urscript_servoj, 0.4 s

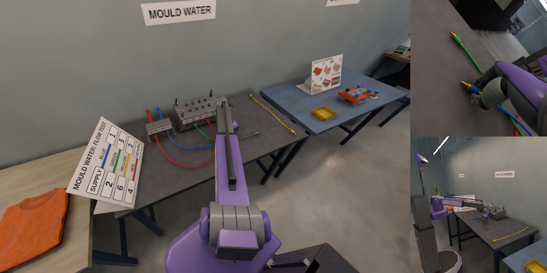R joints 39 81 253 -26 -110 133, 493 -477 18, -4 3 -100, -100 -8 3, 15, tips 15 32 123, 24 63 123, 6 62 124, -8 32 78, -18 32 71. Torso joints 710. Base. Camera 19 122 808, 53 -40 -75, -60 -80 0
servoj([0.6869, 1.4131, 0.253, -0.4599, -1.9207, 2.3198])
rq_move(214)
set_thumb([0.015, 0.032, 0.123])
set_index([0.024, 0.063, 0.123])
set_middle([0.006, 0.062, 0.124])
set_ring([-0.008, 0.032, 0.078])
set_little([-0.018, 0.032, 0.071])
set_torso([0.710])
set_base([0.000, 0.000, 0.0000])

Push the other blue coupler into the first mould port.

rq_move(254)
set_thumb([0.019, 0.062, 0.108])
set_index([0.022, 0.047, 0.119])
set_middle([0.005, 0.045, 0.116])
set_ring([-0.008, 0.031, 0.074])
set_little([-0.016, 0.031, 0.067])
set_base([0.000, 0.000, 0.0003])
